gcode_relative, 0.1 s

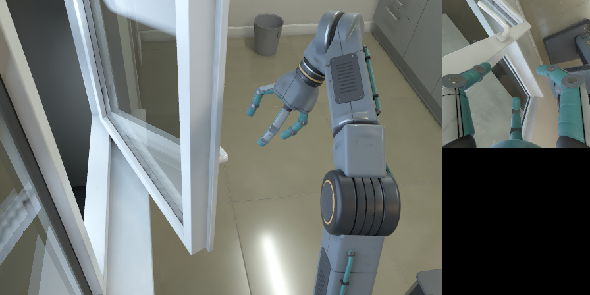R 95 -438 1357, 42 0 -91, -48 85 -22, 85, tips 0 -56 147, 41 24 147, -41 24 147. Camera 327 188 1989, -14 -67 -73, -99 15 5

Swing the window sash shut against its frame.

G91 G1 X-1.0 Y-10.8 Z-7.9 A-1.4 B-2.6 C2.5 S98.5
